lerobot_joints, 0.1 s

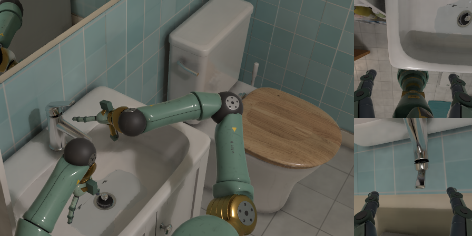R joints 145 53 -111 116 55 -74 -10, 511 -200 1042, 89 -19 -41, 21 98 1, 83, tips 0 -48 97, 0 46 98. L joints 117 21 -67 100 -69 115 -3, 358 20 991, 0 0 -100, 0 -100 0, 83, tips 0 50 96, 0 -49 97. Torso joints 205. Camera -194 628 2021, 35 -65 -68, -85 -53 7
{"right_j1.pos": 144.7, "right_j2.pos": 52.8, "right_j3.pos": -110.9, "right_j4.pos": 116.4, "right_j5.pos": 55.1, "right_j6.pos": -74.4, "right_j7.pos": -9.7, "right_grip.pos": 100, "right_thumb_x.pos": 0.0, "right_thumb_y.pos": -48.0, "right_thumb_z.pos": 97.0, "right_index_x.pos": 0.0, "right_index_y.pos": 46.4, "right_index_z.pos": 97.9, "left_j1.pos": 116.7, "left_j2.pos": 20.8, "left_j3.pos": -66.7, "left_j4.pos": 99.5, "left_j5.pos": -68.6, "left_j6.pos": 115.0, "left_j7.pos": -3.4, "left_grip.pos": 100, "left_thumb_x.pos": 0.0, "left_thumb_y.pos": 49.7, "left_thumb_z.pos": 96.4, "left_index_x.pos": 0.0, "left_index_y.pos": -49.3, "left_index_z.pos": 96.7, "t1.pos": 205.2}

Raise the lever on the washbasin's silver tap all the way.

{"right_j1.pos": 150.2, "right_j2.pos": 55.2, "right_j3.pos": -110.3, "right_j4.pos": 121.7, "right_j5.pos": 59.7, "right_j6.pos": -78.3, "right_j7.pos": -10.0, "right_grip.pos": 100, "right_thumb_x.pos": 0.0, "right_thumb_y.pos": -49.2, "right_thumb_z.pos": 96.4, "right_index_x.pos": 0.0, "right_index_y.pos": 48.8, "right_index_z.pos": 96.8, "left_j1.pos": 116.6, "left_j2.pos": 20.9, "left_j3.pos": -66.7, "left_j4.pos": 99.5, "left_j5.pos": -68.7, "left_j6.pos": 114.9, "left_j7.pos": -3.5, "left_grip.pos": 100, "left_thumb_x.pos": 0.0, "left_thumb_y.pos": 49.7, "left_thumb_z.pos": 96.4, "left_index_x.pos": 0.0, "left_index_y.pos": -49.3, "left_index_z.pos": 96.7, "t1.pos": 205.7}
